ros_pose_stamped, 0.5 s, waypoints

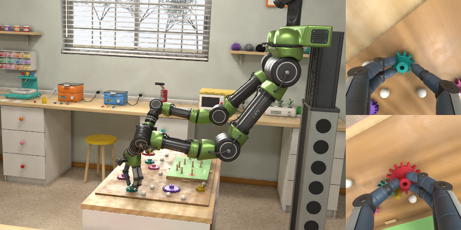R 702 -165 825, 1 0 -100, -30 -95 0, 12, tips 0 -15 145, 12 14 147, -12 16 147. L 670 276 799, 0 0 -100, 77 -64 0, 27, tips 0 23 146, 12 -22 147, -12 -22 147. Base. Camera 255 1837 1434, 16 -97 -20, -98 -17 4
right_pose: {position: {x: 0.7017, y: -0.1647, z: 0.8248}, orientation: {x: 0.988, y: -0.153, z: 0.003, w: 0.001}}
right_gripper: {position: 0.0122}
right_thumb: {thumb_x: 0.0000, thumb_y: -0.0145, thumb_z: 0.1453}
right_index: {index_x: 0.0115, index_y: 0.0136, index_z: 0.1466}
right_middle: {middle_x: -0.0115, middle_y: 0.0159, middle_z: 0.1471}
left_pose: {position: {x: 0.6703, y: 0.2764, z: 0.7985}, orientation: {x: 0.906, y: 0.422, z: -0.002, w: 0.001}}
left_gripper: {position: 0.0274}
left_thumb: {thumb_x: 0.0000, thumb_y: 0.0227, thumb_z: 0.1457}
left_index: {index_x: 0.0115, index_y: -0.0218, index_z: 0.1466}
left_middle: {middle_x: -0.0115, middle_y: -0.0218, middle_z: 0.1466}
base: {forward: 0.0000, left: 0.0000, turn_left: 0.000}

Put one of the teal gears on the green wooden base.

right_pose: {position: {x: 0.5989, y: -0.0775, z: 0.8614}, orientation: {x: 0.992, y: -0.126, z: -0.002, w: -0.001}}
right_gripper: {position: 0.0000}
right_thumb: {thumb_x: 0.0000, thumb_y: -0.0085, thumb_z: 0.1433}
right_index: {index_x: 0.0115, index_y: 0.0091, index_z: 0.1447}
right_middle: {middle_x: -0.0115, middle_y: 0.0094, middle_z: 0.1451}
left_pose: {position: {x: 0.6704, y: 0.2765, z: 0.7986}, orientation: {x: 0.906, y: 0.422, z: -0.002, w: 0.001}}
left_gripper: {position: 0.0276}
left_thumb: {thumb_x: 0.0000, thumb_y: 0.0230, thumb_z: 0.1458}
left_index: {index_x: 0.0115, index_y: -0.0222, index_z: 0.1467}
left_middle: {middle_x: -0.0115, middle_y: -0.0222, middle_z: 0.1467}
base: {forward: 0.0001, left: -0.0001, turn_left: 0.000}
